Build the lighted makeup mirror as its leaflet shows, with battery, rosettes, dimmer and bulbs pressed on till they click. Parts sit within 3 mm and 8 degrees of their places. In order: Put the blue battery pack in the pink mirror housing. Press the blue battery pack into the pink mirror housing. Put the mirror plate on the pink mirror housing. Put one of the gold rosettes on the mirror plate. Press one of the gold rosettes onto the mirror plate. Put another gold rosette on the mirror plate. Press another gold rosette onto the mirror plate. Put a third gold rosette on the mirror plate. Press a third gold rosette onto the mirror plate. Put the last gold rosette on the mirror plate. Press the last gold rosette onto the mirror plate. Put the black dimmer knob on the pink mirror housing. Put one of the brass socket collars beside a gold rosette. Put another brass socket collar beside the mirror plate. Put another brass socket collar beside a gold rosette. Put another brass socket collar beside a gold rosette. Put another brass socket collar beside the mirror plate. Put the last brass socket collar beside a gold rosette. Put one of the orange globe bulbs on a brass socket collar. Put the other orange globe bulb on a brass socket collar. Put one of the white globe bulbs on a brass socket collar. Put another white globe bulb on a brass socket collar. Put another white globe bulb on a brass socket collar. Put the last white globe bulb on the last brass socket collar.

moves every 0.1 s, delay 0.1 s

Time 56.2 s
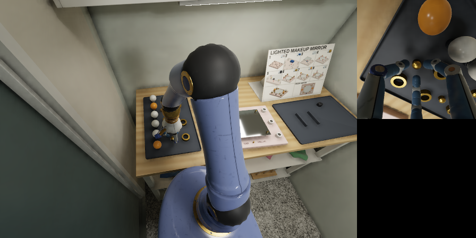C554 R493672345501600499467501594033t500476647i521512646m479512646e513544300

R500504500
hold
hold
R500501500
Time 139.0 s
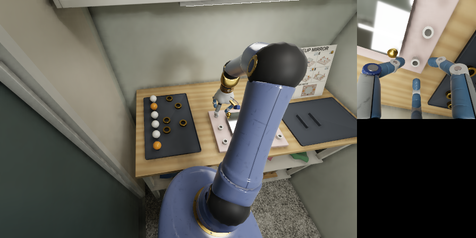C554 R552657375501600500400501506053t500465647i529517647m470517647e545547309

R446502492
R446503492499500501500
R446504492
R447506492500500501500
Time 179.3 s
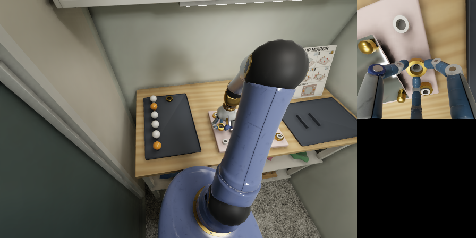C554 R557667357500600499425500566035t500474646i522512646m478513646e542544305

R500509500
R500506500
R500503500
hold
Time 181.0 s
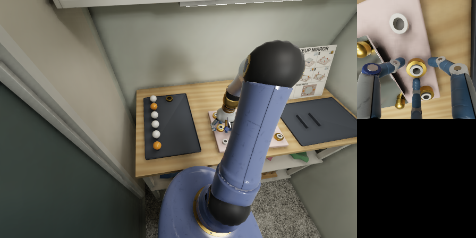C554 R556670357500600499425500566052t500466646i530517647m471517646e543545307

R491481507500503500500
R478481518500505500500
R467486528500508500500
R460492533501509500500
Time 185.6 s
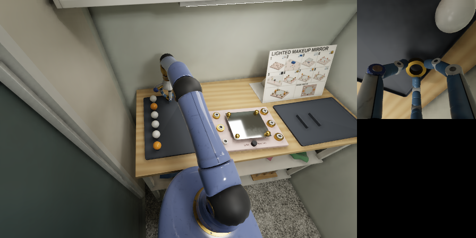C554 R487672417500600503480497598035t500473646i522512646m478513646e507588338

hold
R501498500
hold
hold
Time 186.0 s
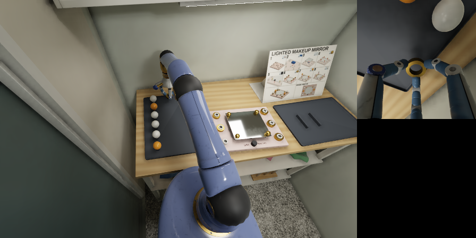C554 R487668417500600503480497598035t500473646i522512646m478512646e507587338

R506499493500499500500
R513498486500498500500
R523495475500498500500i487492494m513493494
R530494467500497500500t500512495i485491493m514492493
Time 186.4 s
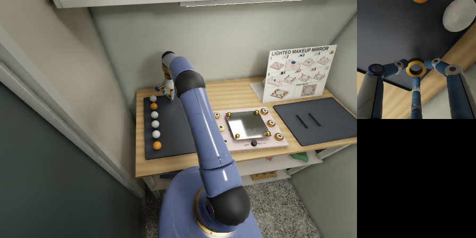C554 R490668413499600503478497598035t500473646i522512646m478512646e508582336

R534494462499496500500t500514494i483490492m516491492
R536494460499497500500i482490491m517490491
R537494460499497499500
R537493459499496499500
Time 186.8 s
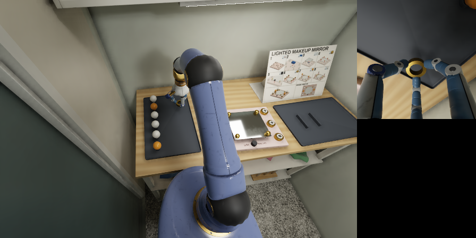C554 R505666396499600504474496596035t500474646i522512646m479512646e515563326

R537493459499496500500
R537493460499496500500
R537494460499496499500
R538494459499496499500
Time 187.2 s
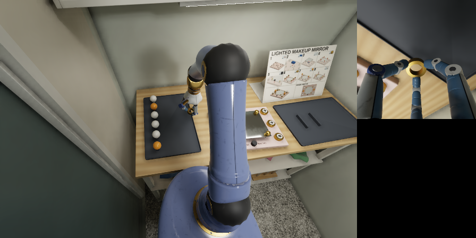C554 R520663379499600504468496595035t500474646i522512646m479512646e524550315

R537494460499496500500
R537494460499496500500
R537494460499496499500
R538494460499496499500
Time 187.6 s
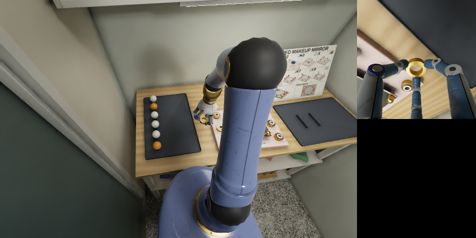C554 R536660362498600504462496593035t500474646i522512646m479512646e531542302

R538494460498497500500
R537495460498497500500
R535498462499497500500
R532502465499497499500
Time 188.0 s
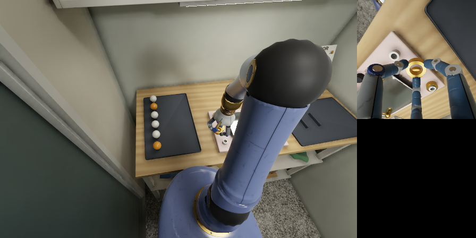C554 R551658344498600503458496591035t500474646i522512646m479512646e536537290

R521510479
R510515491
R503512498t500512496i485491494m513491494
R501504500500500500500t500509496i488493495m510493495
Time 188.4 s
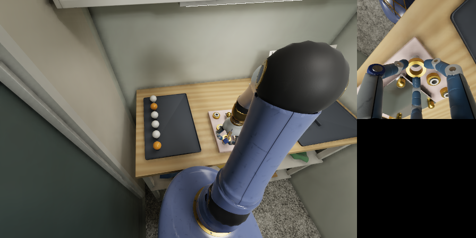C554 R558663336498600502456497590035t500474646i522512646m479512646e539536287

hold
hold
Rm511493495
Rt500511497i487492495m512493495
R500500500t500513495i484491493m515491493
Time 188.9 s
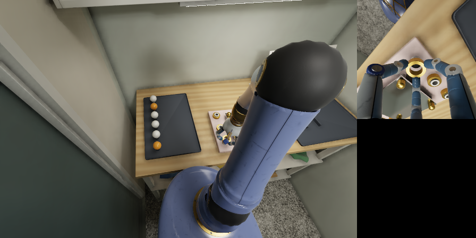C554 R558663336498600502456497590035t500473645i522512646m478512646e540536288

R500503500t500514495i482490492m517490492
R500506500t500510496i488493495m511493495
R500507500
R500507500
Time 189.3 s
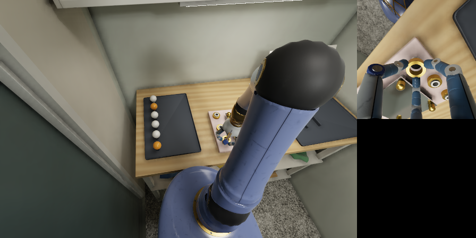C554 R558665336498600502456497590035t500473646i522512646m478512646e540537289

R500505500
hold
hold
hold
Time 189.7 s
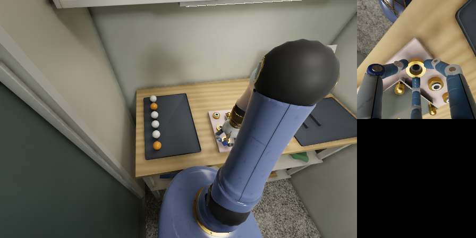C554 R558667336498600502456497590035t500473646i522512646m478512646e540538291

R500504500
R500508500
R500509500
R500507500
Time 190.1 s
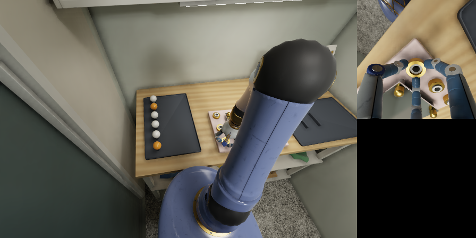C554 R558669336498600502456497590035t500473646i522512646m478512646e541538293

hold
R500501500
hold
hold
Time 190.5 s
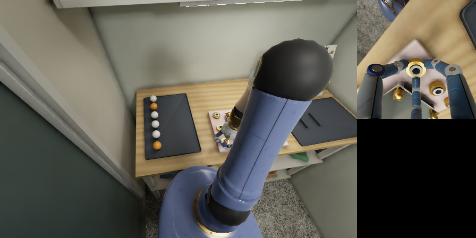C554 R558670336498600502456497590036t500473646i522513646m477512646e541539295

Rt500508497i491494496m509494496
Rt500503499i497498499m503498499
Rt500499500i501500500m499500500
Rt500499500i501501500m499501500
Rt500498500i501501500m499501500
Rt500498500i502501500m498501500
Rt500496500i503502500m497502500
Rt500497500i504502500m497502500
Ri504502500m497502500
hold
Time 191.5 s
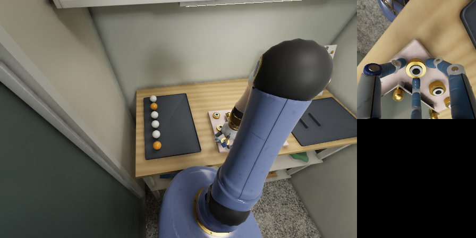C554 R558670336498600502456497590045t500468646i526515647m474515646e541539295

R500498500
R500491500t500499501
R497484500
R484480499500499500500m499501500
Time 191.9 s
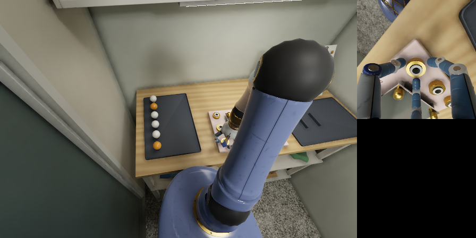C554 R558669336498600502456497590049t500467646i529516647m472516646e541538293

R469480498
R457483497499498500500
R451488497499498500500
R448492498499498500500
